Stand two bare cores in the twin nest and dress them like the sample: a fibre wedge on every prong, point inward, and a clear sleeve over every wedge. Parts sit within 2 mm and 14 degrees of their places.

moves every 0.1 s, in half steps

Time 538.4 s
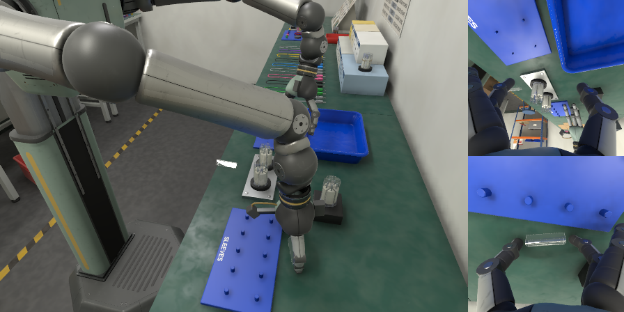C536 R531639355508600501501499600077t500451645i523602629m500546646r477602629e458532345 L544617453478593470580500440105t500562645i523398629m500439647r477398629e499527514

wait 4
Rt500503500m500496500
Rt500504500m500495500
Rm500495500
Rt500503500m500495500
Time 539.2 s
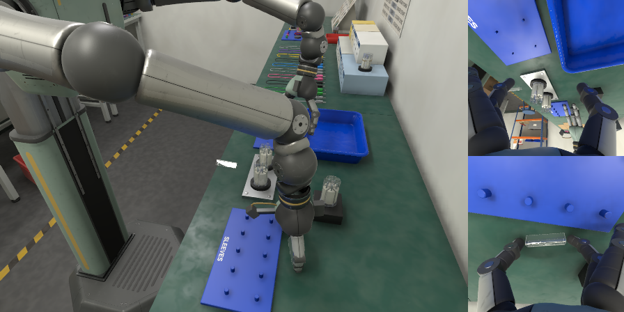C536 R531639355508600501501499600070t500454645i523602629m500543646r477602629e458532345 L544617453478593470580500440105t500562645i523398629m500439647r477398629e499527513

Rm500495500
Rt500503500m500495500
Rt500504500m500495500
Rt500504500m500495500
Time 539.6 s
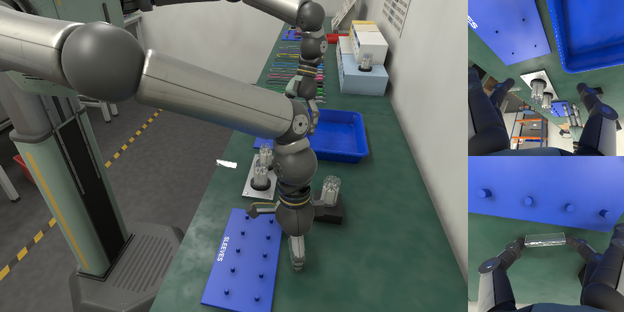C536 R531639355508600501501499600064t500456645i523602629m500538646r477602629e458532345 L544617453478593470580500440105t500562645i523398629m500439647r477398629e499527513

Rt500504500m500495500
Rt500502500m500497500
Ri500497503r500497502
Rt500502500i500495504m500496500r500497503
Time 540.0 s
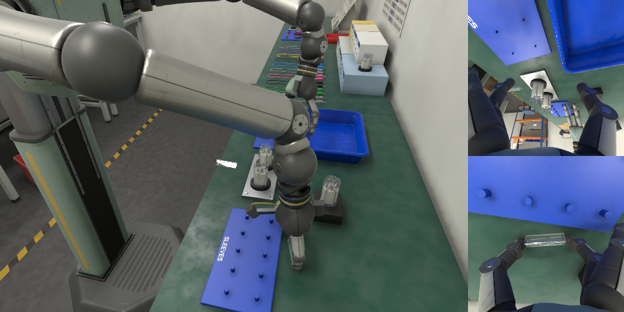C536 R531639355508600501501499600061t500458645i523602630m500537647r477601631e458532345 L544617453478593470580500440105t500562645i523398629m500439647r477398629e499527513

Rr500495504
Rr500495504
Ri500497502r500497502
R496498500r500498502
R496494500
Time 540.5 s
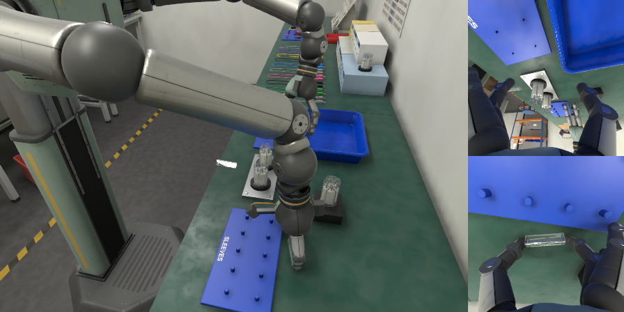C536 R531639355508600501501499600061t500458645i523596634m500536647r477596634e458532345 L544617453478593470580500440105t500562645i523398629m500439647r477398629e499527513

R496492500
R496490500r500501499
R496488500
R498482500
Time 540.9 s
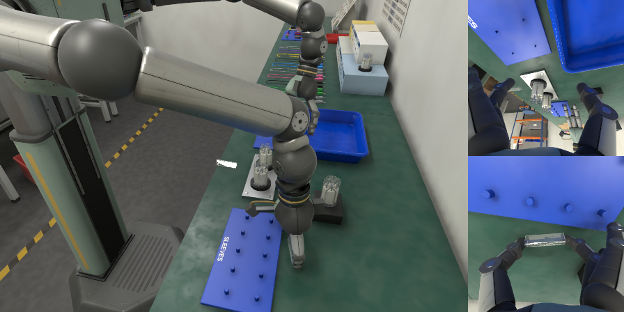C536 R531638355508600501501499600061t500458645i523595635m500536647r477595635e457531344 L544617453478593470580500440105t500562645i523398629m500439647r477398629e499527513

R498480500
R498480502
R498482502
R498482500
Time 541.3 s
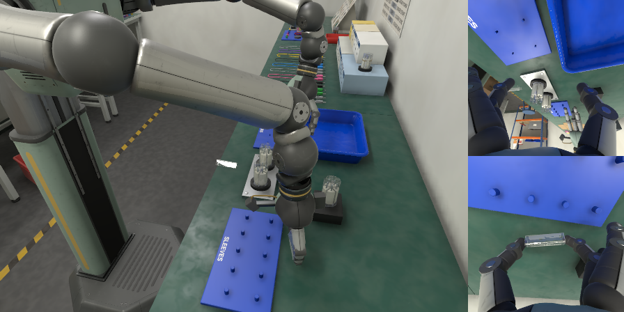C536 R531634355508600501501499600061t500458645i523595635m500536647r477595636e457528343 L544617453478593470580500440105t500562645i523398629m500439647r477398629e499527514

R498486500
hold
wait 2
R496498500
hold
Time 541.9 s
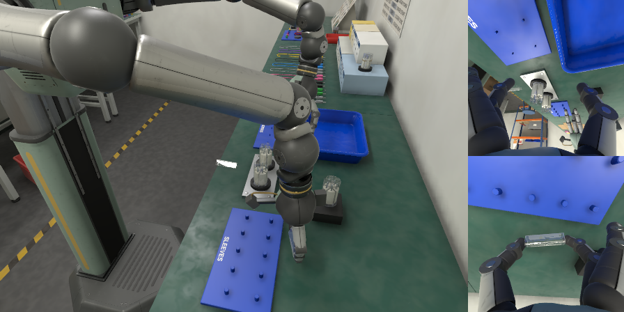C536 R531632355508600501501499600061t500458645i523595635m500536647r477595636e457528343 L544617453478593470580500440105t500562645i523398629m500439647r477398629e499527513

hold
hold
R492496502500506500500
R488494502498514500500
R484492505498522498500
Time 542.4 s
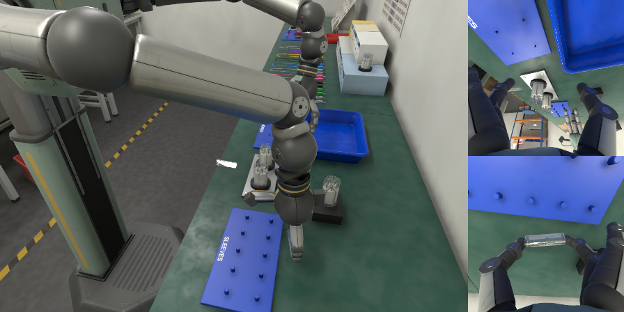C536 R530632355508600500506500600061t500458645i523595635m500536647r477595636e456527342 L544618453478593470580500440105t500562645i523398629m500439647r477398629e499527513

R482494507500526498500
R478494505500528498500
R478494505500528500500
R476494507498528500500
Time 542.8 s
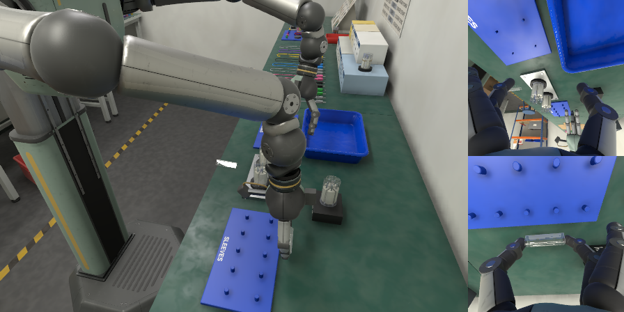C536 R526631356509600498526500597061t500458645i523595635m500536647r477595636e454527338 L544617453478593470580500440105t500562645i523398629m500439647r477398629e499527514

R474496507498530500500
R476496507500530498500
R478498505500528498500
R480498505498528500500e500500500
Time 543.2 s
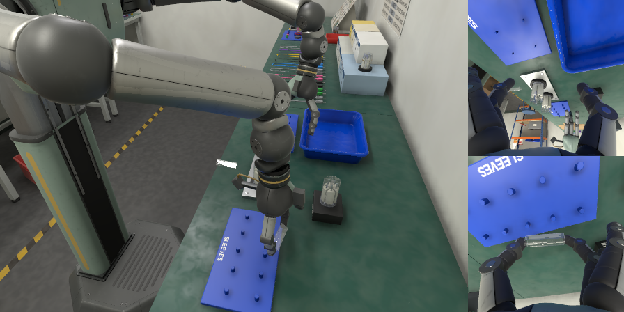C536 R521630357509599495547500588061t500458645i523595635m500536647r477595636e451528335 L544617453478593470580500440105t500562645i523398629m500439647r477398629e499527513

R480498505498528500500
R480496507498528500500
R478496507500528498500
R476500505500528498500
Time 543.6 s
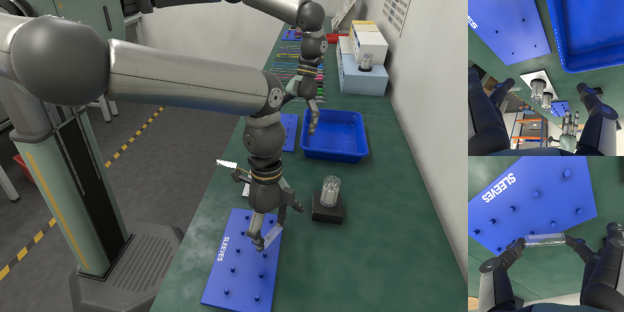C536 R517630358508599492565501576060t500458645i523595635m500536647r477595636e450528334 L544617453478593470580500440105t500562645i523398629m500439647r477398629e499528514

R476500503498530500500
R478498505498528500500
R478498505500528498500
R478500505500528498500
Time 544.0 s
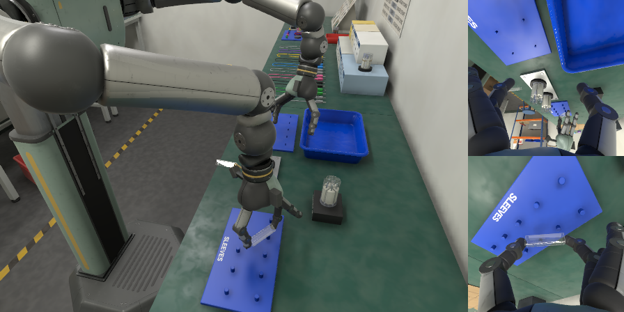C536 R513630358507599490580501560060t500458645i523595635m500536647r477595636e449529332 L544618453478593470580500440105t500562645i523398629m500439647r477398629e499528514

R478500505498528500500
R480500505498528500500
R480498505500528498500e502500502
R480496505500530498500e504490504
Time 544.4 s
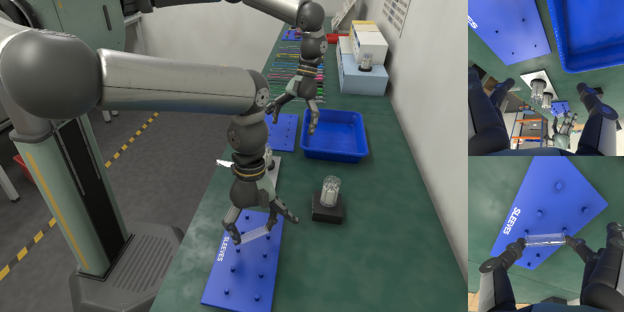C536 R508630359505599488591501541060t500458645i523595635m500536647r477595636e448530332 L544617453478593470580500440105t500562645i523398629m500439647r477398629e499527513

R480496505498530498500e506484508 Le502502490
R480500507498528500500
R480496507498528500500e504492506
R482492507500528498500e504482506 Le500498492
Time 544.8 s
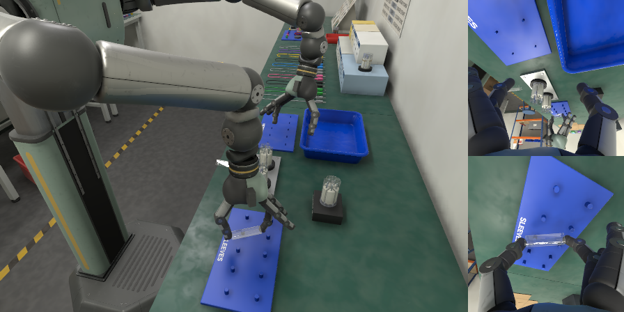C536 R505630360503599486597500523060t500458645i523595635m500536647r477595636e449527332 L544618453478593470580500440105t500562645i523398629m500439647r477398629e499528513

R476498505500528500500
R478498505498530498500
R478502505498528498500
R480504505500524500500
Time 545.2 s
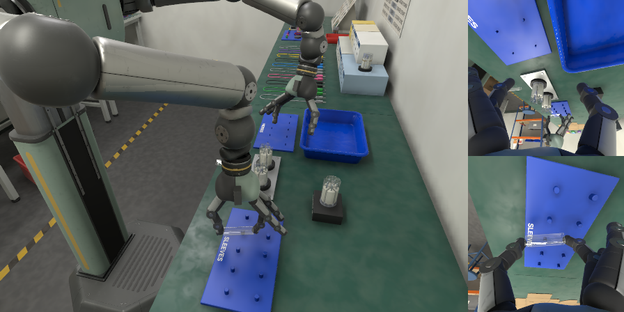C536 R500630361501599484600499498060t500458645i523595635m500536647r477595636e448527332 L544617453478593470580500440105t500562645i523398629m500439647r477398629e499527514

R480506505500522500500
R478506505500520500500e502502502
R478506505500518500500e504492504
R480508505498516498500 Le502508490
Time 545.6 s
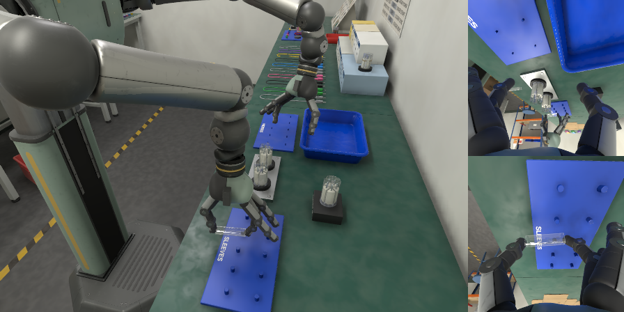C536 R496631362498599484599499483060t500458645i523595635m500536647r477595636e448527331 L544617453478593470580500440105t500562645i523398629m500439647r477398629e499526513

R484510505498512498500e504498506
R490508502500506500500
R496506504
R496508502
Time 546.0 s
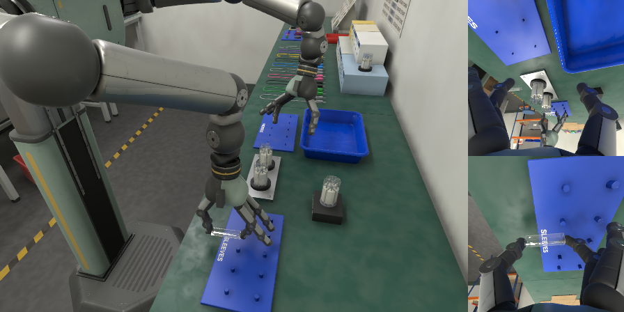C536 R494634362498599484597498477060t500458645i523595635m500536647r477595636e448527332 L544617453478593470580500440105t500562645i523398629m500439647r477398629e499528514

R498508500
hold
hold
hold
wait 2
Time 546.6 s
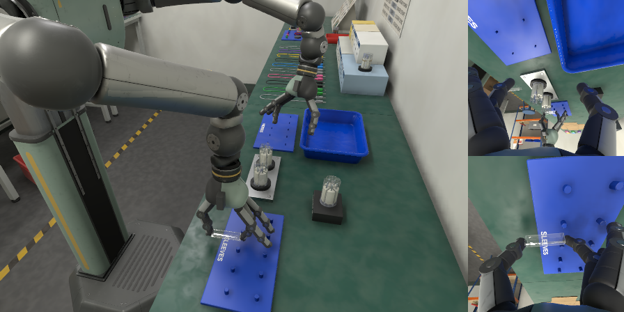C536 R494635362498599484597498477060t500458645i523595635m500536647r477595636e448528332 L544617453478593470580500440105t500562645i523398629m500439647r477398629e499528514

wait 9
R500502502
R500504502
R498506500
R498506500
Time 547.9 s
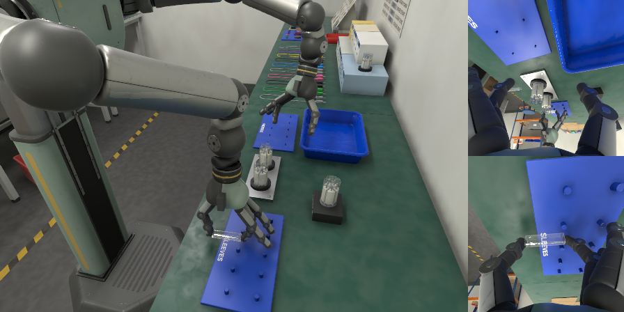C536 R494636362498599484597498478060t500458645i523595635m500536647r477595636e449529332 L544617453478593470580500440105t500562645i523398629m500439647r477398629e499528514

R500504500
R500502500
hold
hold
hold
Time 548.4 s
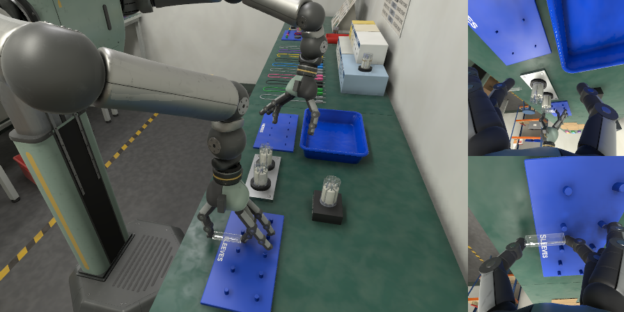C536 R494637362498599484597498478060t500458645i523595635m500536647r477595636e449529333 L544617453478593470580500440105t500562645i523398629m500439647r477398629e499528514

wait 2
Rt500501500m500499500r500502499
Rt500499500m500499500r500501500
Rm500501500
Rt500499500
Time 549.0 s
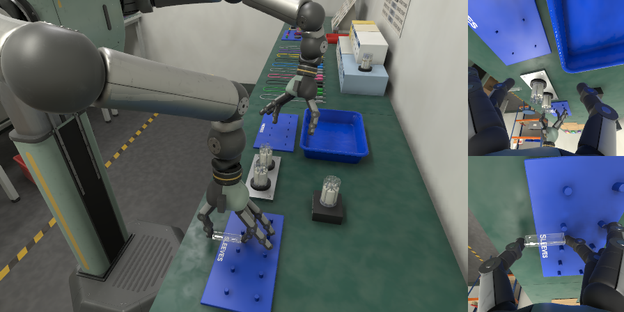C536 R494637362498599484597498478062t500457645i523595635m500537647r477595636e449529333 L544617453478593470580500440105t500562645i523398629m500439647r477398629e499528514

Rt500499500m500502500
Rt500498500m500502500
Rt500495500i500501500m500506500
Rt500495500i500503498m500508500r500505496
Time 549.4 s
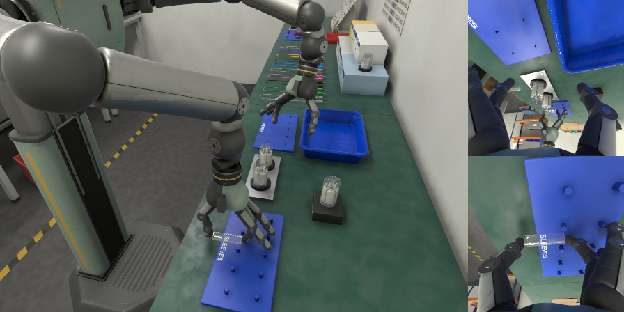C536 R494637362498599484597498478068t500454645i523597634m500540647r477594636e449529333 L544617453478593470580500440105t500562645i523398629m500439647r477398629e499528514

Ri500505496
Rt500499500i500504496r500507494
Ri500503498
Rr500504496
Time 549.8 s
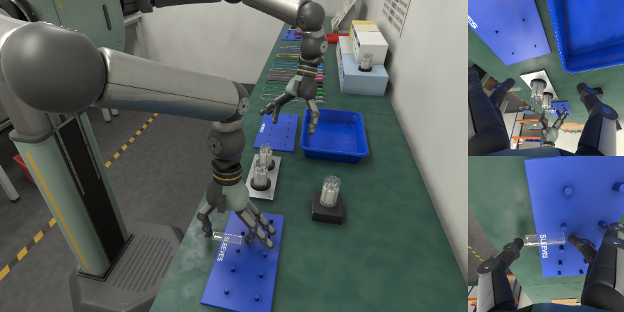C536 R494637362498599484597498477075t500452645i523598633m500545647r477599632e449529333 L544617453478593470580500440105t500562645i523398629m500439647r477398629e499528514

Ri500504496
Ri500504497r500504496
Rr500503498
R498496500
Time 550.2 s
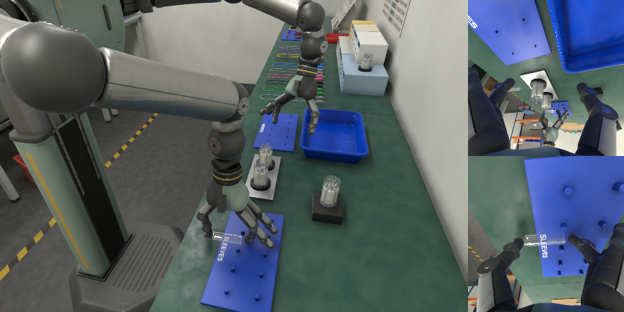C536 R494637362498599484597498478075t500452645i523602630m500545647r477600631e449529333 L544617453478593470580500440105t500562645i523398629m500439647r477398629e499528514

R498490500r500504496
R500484502r500502498
R500480502
R498478500
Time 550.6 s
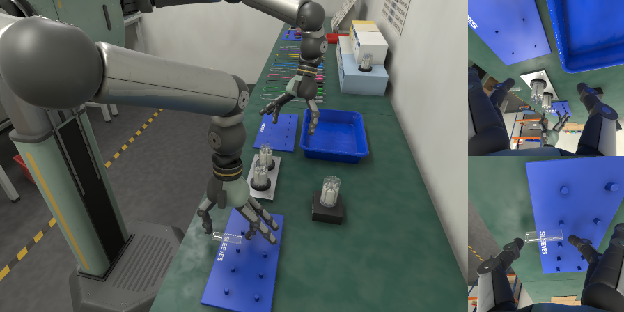C536 R494634362498599484597498477075t500452645i523602629m500545647r477602629e449528332 L544617453478593470580500440105t500562645i523398629m500439647r477398629e499528514

R496478500
R498482502
R498490502
hold
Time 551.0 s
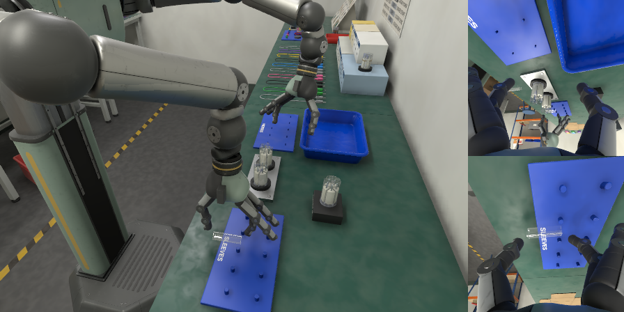C536 R494631363498599484597498478075t500452645i523602629m500545647r477603629e448526332 L544617453478593470580500440105t500562645i523398629m500439647r477398629e499528514

hold
hold
R496498500500494498500t500503500m500497500
R494496500500484496500t500506500m500493500
R492496498502476496500t500510500m500490500
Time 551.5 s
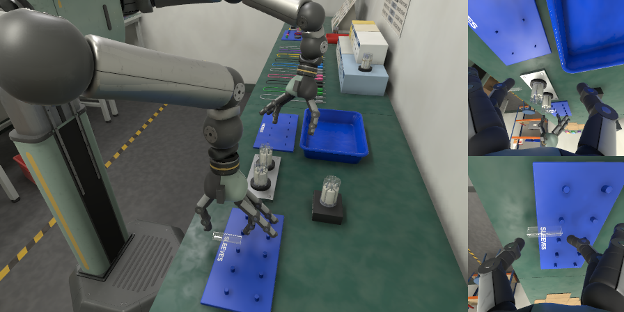C536 R494631363501599484599497485068t500455645i523602629m500541647r477603629e447526331 L544618453478593470580500440105t500562645i523398629m500439647r477398629e499528514

R490496498502470494500t500510500m500489500
R490496498502466494500t500511500m500488500e481490483
R490496498502466494500t500511500m500488500
R490496498502468492500t500512500m500488500
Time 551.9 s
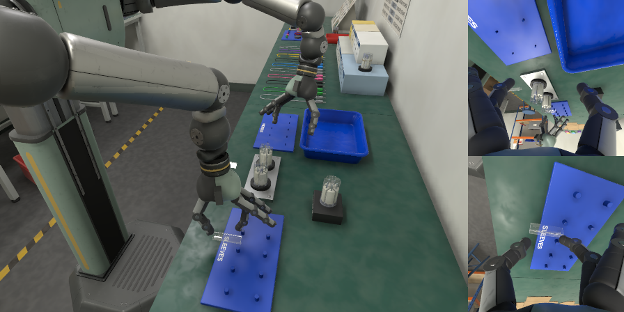C536 R493630362508599486599493508046t500466645i523602629m500530647r477603629e443524326 L544618453478593470580500440105t500562645i523398629m500439647r477398629e499528514

R488496498502468492500t500512500m500494500
R490496500502466494500t500506500m500495500
R490498500502466494500t500502499
R490498498502468494500t500503499i500498502m500495499r500498502
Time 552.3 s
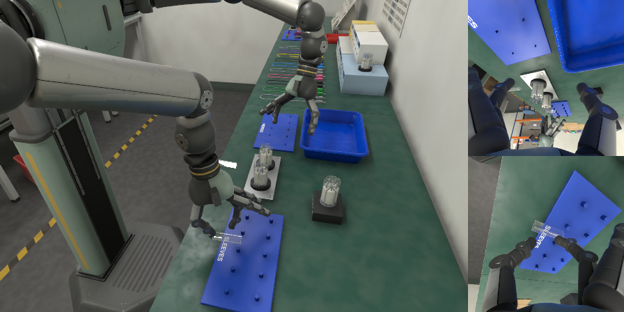C536 R491630362517598492593487535029t500475645i523602629m500522647r477603629e436524321 L544617453478593470580500440105t500562645i523398629m500439647r477398629e499528514

R490498500502468494500i500501500m500499500r500501500e475496481
R490498500502466492500t500502500
R488500498502468492500
R488502496502468494500
